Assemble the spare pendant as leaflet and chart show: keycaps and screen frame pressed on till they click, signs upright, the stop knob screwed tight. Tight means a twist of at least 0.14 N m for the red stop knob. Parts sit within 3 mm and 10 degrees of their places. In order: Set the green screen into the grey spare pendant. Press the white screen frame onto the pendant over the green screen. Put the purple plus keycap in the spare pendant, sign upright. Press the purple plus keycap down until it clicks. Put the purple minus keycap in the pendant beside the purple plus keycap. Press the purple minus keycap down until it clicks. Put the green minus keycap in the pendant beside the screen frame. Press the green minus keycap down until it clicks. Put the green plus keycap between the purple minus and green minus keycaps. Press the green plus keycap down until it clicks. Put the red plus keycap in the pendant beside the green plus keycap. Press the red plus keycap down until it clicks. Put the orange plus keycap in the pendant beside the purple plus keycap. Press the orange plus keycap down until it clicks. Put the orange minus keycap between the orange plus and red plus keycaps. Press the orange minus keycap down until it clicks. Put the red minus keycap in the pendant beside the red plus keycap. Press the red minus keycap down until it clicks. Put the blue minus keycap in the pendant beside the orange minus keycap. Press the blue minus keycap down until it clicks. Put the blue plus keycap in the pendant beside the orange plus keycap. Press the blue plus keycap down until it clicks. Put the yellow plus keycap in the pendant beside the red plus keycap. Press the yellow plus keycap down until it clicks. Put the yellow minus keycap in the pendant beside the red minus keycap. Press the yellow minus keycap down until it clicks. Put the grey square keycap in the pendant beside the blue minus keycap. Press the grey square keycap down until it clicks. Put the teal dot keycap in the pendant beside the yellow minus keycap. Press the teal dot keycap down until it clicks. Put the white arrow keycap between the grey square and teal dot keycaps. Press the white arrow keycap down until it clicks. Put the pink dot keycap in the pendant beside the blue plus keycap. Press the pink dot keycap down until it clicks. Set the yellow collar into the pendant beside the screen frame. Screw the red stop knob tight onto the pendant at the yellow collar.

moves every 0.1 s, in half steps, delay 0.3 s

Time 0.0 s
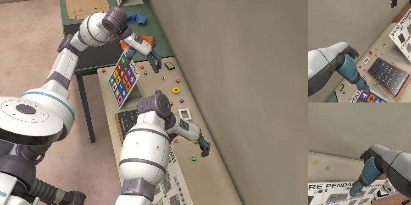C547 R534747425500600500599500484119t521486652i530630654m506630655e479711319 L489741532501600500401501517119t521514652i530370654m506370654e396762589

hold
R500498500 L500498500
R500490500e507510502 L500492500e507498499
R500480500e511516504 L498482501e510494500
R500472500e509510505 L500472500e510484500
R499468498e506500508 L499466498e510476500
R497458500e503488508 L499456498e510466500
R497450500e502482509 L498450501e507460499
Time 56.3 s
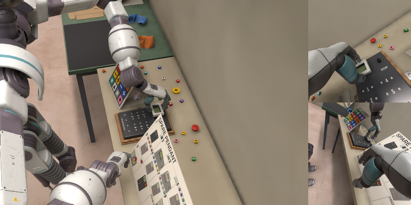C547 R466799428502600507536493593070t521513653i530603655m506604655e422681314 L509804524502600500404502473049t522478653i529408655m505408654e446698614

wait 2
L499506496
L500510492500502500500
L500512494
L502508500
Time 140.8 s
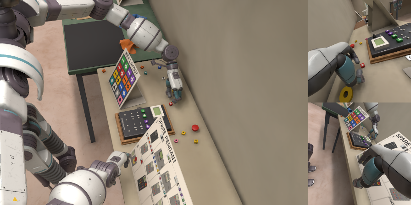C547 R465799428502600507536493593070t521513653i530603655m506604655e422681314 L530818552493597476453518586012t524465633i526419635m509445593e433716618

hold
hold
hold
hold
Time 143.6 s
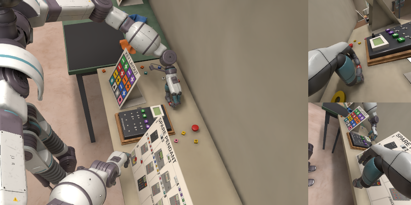C547 R466799428502600507536493593070t521513653i530603655m506604655e422681314 L529822547494597475452519586004t524461633i527427636m509446593e432718617

Lm500500496
L500494500m500500496
L500488500m500500496
L500480500e502480509
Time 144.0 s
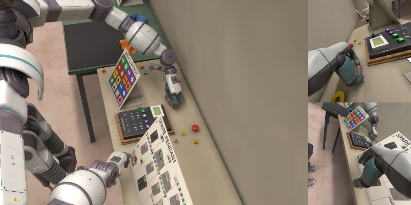C547 R466799428502600507536493593070t521513653i530603655m506604655e422681314 L529822547494597475452519586003t524460633i527428635m509446588e432718617

L497468497500498502500t502490496m500500496
L489436493501494504500
L480406491503492505500e487420542
L472382487504488507500m500499498e486394548
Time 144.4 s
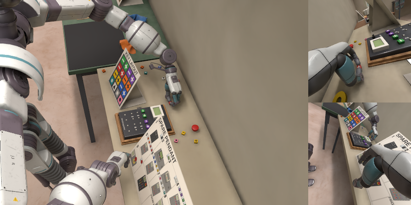C547 R466799428502600507536493593070t521513653i530603655m506604655e422681314 L528820547494597475452519586003t524460633i528428635m509446583e432717618

L463376482504486509500e485386544
L460374480503486511500e482384537
L461372482503486511500m500499499e482382529
L461374482503484511500e480382522
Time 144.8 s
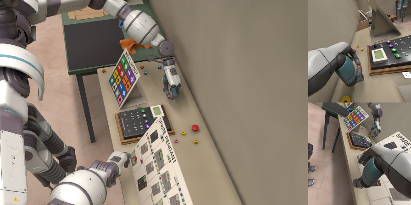C547 R466799428502600507536493593070t521513653i530603655m506604655e422681314 L524799545492597477445515582003t524460633i528428635m509446580e429696628

L459378482503480511500e477382517
L457376481501478511500
L457386483499474510500e456416518
L465428485498474508500e461452517
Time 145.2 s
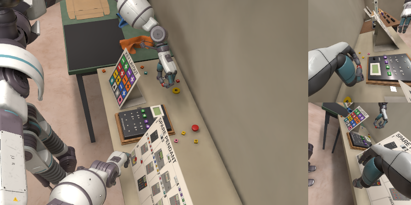C547 R466799428502600507536493593070t521513653i530603655m506604655e422681314 L515774541488597478435509576003t524460633i528428635m509445579e425671633

L474474487497478503500e480468507
L482504489498480500500e497464497
L486500490499480498500e498452491
L483500487498478500500e498460493
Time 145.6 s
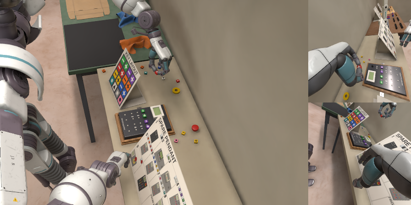C547 R466799428503600507536492593070t521513653i530603655m506604655e422681314 L508755538487596476423506564003t524460633i528428635m509444579e418659636

L479502486498478500500e492484500
L477518486499480498500e484532515
L481528487501478496500e477572525
L483544487501478496500e480592524
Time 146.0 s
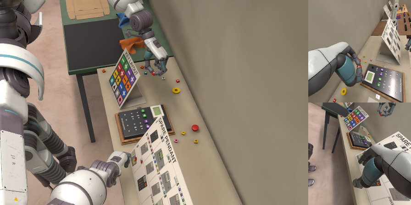C547 R466799428502600507536493593070t521513653i530603655m506604655e422681314 L505755535491596473415507552003t524460633i528428635m509444579e417651635

L486542488501476494500e481588520
L487538486501476494500e484578513
L480552481501474494500e492588506
L477560476501472494500
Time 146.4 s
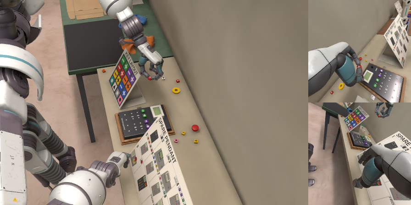C547 R466799428502600507536493593070t521513653i530603655m506604655e422681314 L500762532498596472407509537003t524460633i528428635m509444579e413666640

L477568476501470494500
L473578475504468493500
L469592467506462493500t503489495i501508496e522618470
L465602460506458493500e534624455
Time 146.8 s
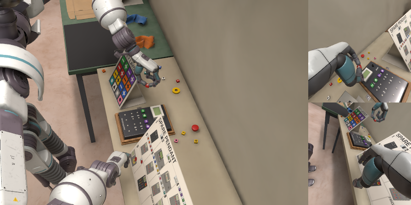C547 R466799428502600507536493593070t521513653i530603655m506604655e422681314 L497772528506596474402511519003t524460633i528428635m509444579e412684640

L465610458508456494500e540630440
L468608463508458494500e536628433
L473594468508466494500e528608437
L479574478507476496500e519580449
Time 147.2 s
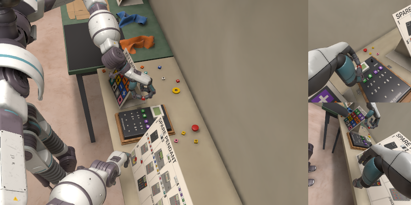C547 R466799428502600507536493593070t521513653i530603655m506604655e422681314 L491791522516597479401515492003t525460633i528428635m509444579e418708632

L488546489e512546468
L493526494502494500500e506520485
L498510500502498500500e501508494
L500502500e501502496
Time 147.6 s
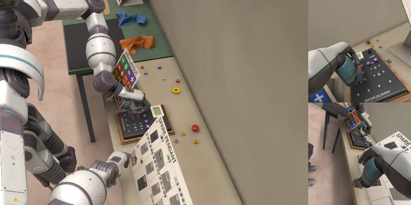C547 R466799428502600507536493593070t521513653i530603655m506604655e422681314 L487808517523596487406519472003t525460633i528428635m509444579e422725622

hold
hold
hold
hold
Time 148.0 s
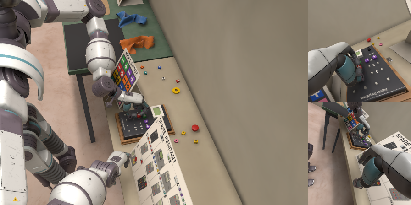C547 R466799428502600507536493593070t521513653i530603655m506604655e422681314 L486810517523597488406519471003t525460633i528428635m509444579e422726621

hold
L499500498500492500500
L498500493500486500500
L497504495500488500500
L502506499
L505506503
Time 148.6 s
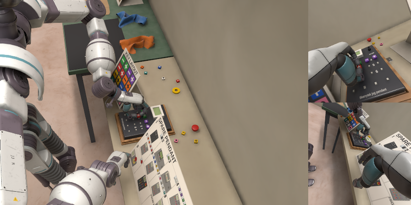C547 R466799428502600507536493593070t521513653i530603655m506604655e422681314 L486810516523597489408519467003t525460633i528428635m509444579e422728620

L505506503
L503506503
L502506500
L504506501
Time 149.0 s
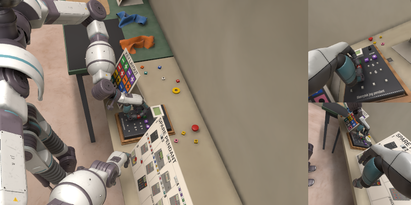C547 R466799428502600507536493593070t521513653i530603655m506604655e422681314 L487811516524597490408519464003t525460633i528428635m509444579e423729619

hold
hold
hold
hold
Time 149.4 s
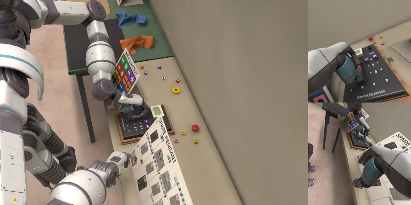C547 R465799428502600507536493593070t521513653i530603655m506604655e422681314 L487812516524597490408519465003t525460633i528428635m509444579e422730619

L501502502t502492496i501506497
Lt500497499i500502499
Lt500501500i500499500
hold
L500498500t500501500i500498500
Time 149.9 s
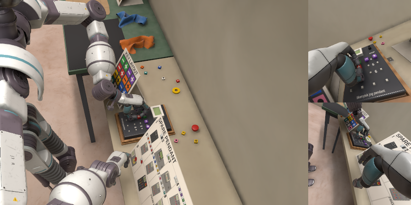C547 R466799428502600507536493593070t521513653i530603655m506604655e422681314 L487812516524597490408519465004t525460633i528428635m509444579e422730619

L500494500t500501500e506494501
L502490500t500504500i499496500e506490501
L504486501502500500500t500505500i499493500m500501504e508490500
L506482501506500501500t500503500m500500507
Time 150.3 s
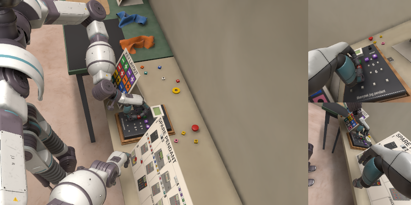C547 R466799428502600507536493593070t521513653i530603655m506604655e422681314 L487812516524597490408519465005t524462633i528427635m509444579e422730619

L512488501511500505500t500499500m500500507
L520494503519500507500m500500508
L522498503521500507500m500500507
L519502505519500507500m500501506
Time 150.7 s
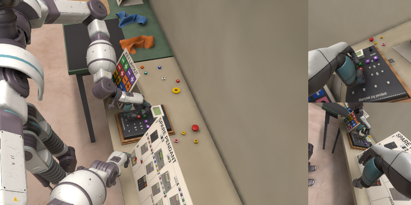C547 R466799428502600507536493593070t521513653i530603655m506604655e423681314 L488809517523597494408519465012t524465633i527420635m509445585e425727618

L512506503e523494483
L504512501
L500516502
L498518501
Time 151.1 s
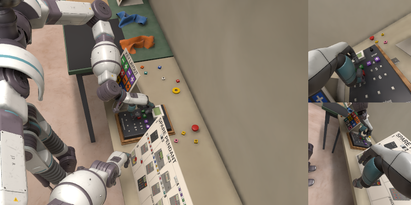C547 R466799428502600507536493593070t521513653i530603655m506604655e422681314 L492809518518598505407519468010t524464633i526420635m509446592e431726614

L500516502
L501514502502500500500t500502502
Lt500503503
Lt500504504
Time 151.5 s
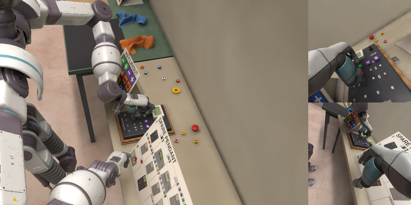C547 R465799428502600507536493593070t521513653i530603655m506604655e422681314 L491811518518598505407519468008t524461631i526420635m509446593e431727613

L501510502i499500500
L501498502t500505504
L501484504t500506505i499499500
L501474504t500507504i500499500
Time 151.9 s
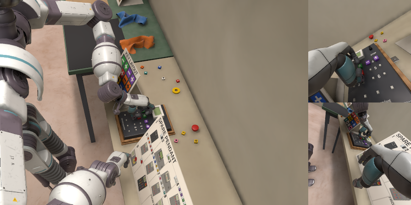C547 R465799428502600507536493593070t521513653i530603655m506604655e422681314 L491811518517598506407518468008t524462631i526420635m509446593e432727613

L500464506t500502501e501478511
L500436516498502501500t500499498e497454528
L500406531495504505500t500497497e483432549
L499386551494506507500e464414569
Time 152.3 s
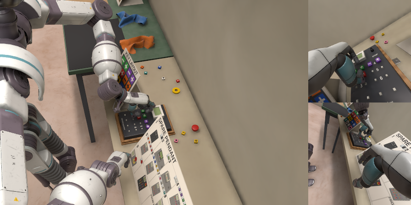C547 R466799428502600507536493593070t521513653i530603655m506604655e422681314 L492806519518598506407519468015t524468636i526419635m509446593e431725615

L494384565494508509500e447406578
L491388578494508509500e428402581
L486396587494506509500e408406580
L480406596494506509500e388410577
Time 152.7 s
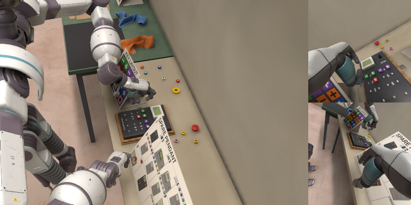C547 R466799428502600507536493593070t521513653i530603655m506604655e422681314 L491785528515599502405514471012t524465633i526419635m509446593e425709627

L474416605494504509500e371418571
L467434615494502509500e356432563
L463446621494500507500e345442552
L456464625495498505500e338456538
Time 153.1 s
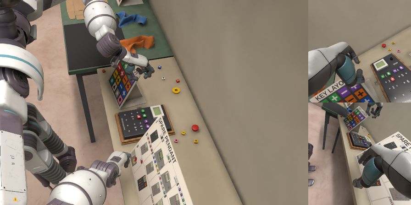C547 R466799428502600507536493593070t521513653i530603655m506604655e422681314 L487765547509600497404508474012t524465633i526419635m509446593e403691643

L452472624495498503500e337464523
L446490625497496503500e342472512
L444500622498494501500
L441514619498494501500
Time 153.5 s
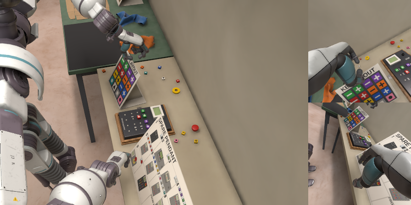C547 R466799428502600507536493593070t521513653i530603655m506604655e422681314 L478757572506600494404504474012t524465633i526419635m509446593e371681651

L436528616500492500500
L431542609502490499500
L428554599502490499500
L425572584503488497500
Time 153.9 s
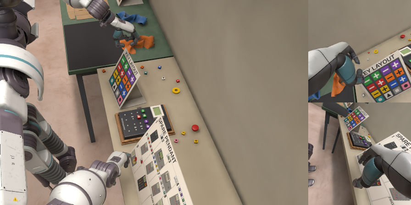C547 R466799428502600507536493593070t521513653i530603655m506604655e422681314 L466759596505600493405503470012t524465633i526419635m509446593e341677650

L425586570505486495500e435494480
L424600547507486496500e458504485
L427606529508486494500
L429614511508486494500
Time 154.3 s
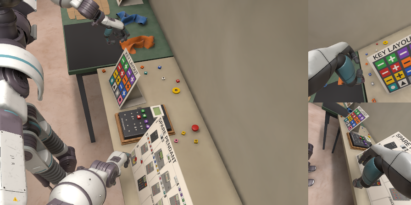C547 R466799428502600507536493593070t521513653i530603655m506604655e422681314 L451773614508600496408506462012t524465633i526419635m509446593e323674645

L432618499510486492500
L439618487510488492500
L445612482510490494500
L457596481507492496500
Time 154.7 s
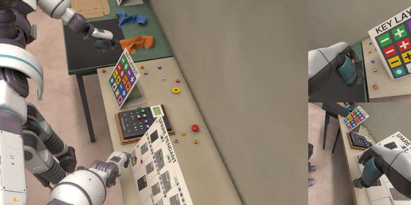C547 R466799428502600507536493593070t521513653i530603655m506604655e422681314 L436796618513599502412512453012t524465633i526419635m509446593e322676645

L471576482507492498500
L484548488
L493526494502498500500
hold
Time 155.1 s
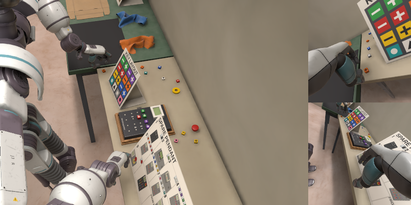C547 R466799428502600507536493593070t521513653i530603655m506604655e422681314 L427816615516598508416518449012t524465633i526419635m509446593e338683649

hold
L498500500
hold
hold
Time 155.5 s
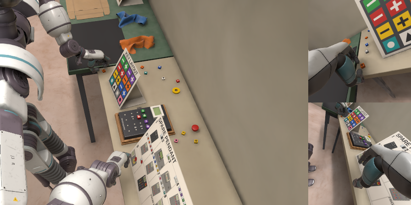C547 R466799428502600507536493593070t521513653i530603655m506604655e422681314 L426819614516598509417519448012t524465633i526419635m509446593e342684649

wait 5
L502500500
hold
hold
hold
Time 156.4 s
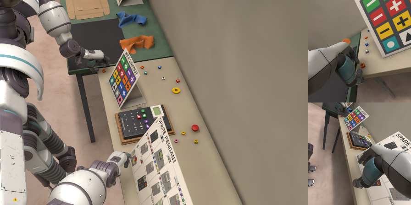C547 R466799428502600507536493593070t521513653i530603655m506604655e422681314 L426819614516598509416519448012t524465633i526419635m509446593e342684649

L513500497e504510499
L524502494502498500500e514516501
L518506492e516518500
L511506497
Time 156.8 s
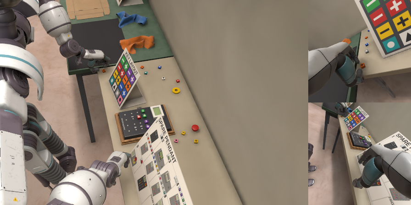C547 R466799428502600507536493593070t521513653i530603655m506604655e422681314 L427819614516598509417519448012t524465633i526419635m509446593e342685649

L502512500
L500514500
L500512500
L500508500
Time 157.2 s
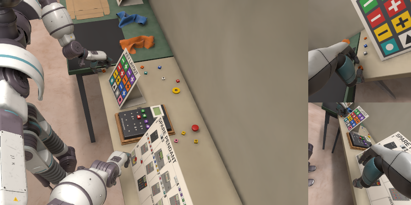C547 R466799428502600507536493593070t521513653i530603655m506604655e422681314 L430821613516598510417519448012t524465633i526419635m509446593e345688650

hold
L498502500
hold
hold
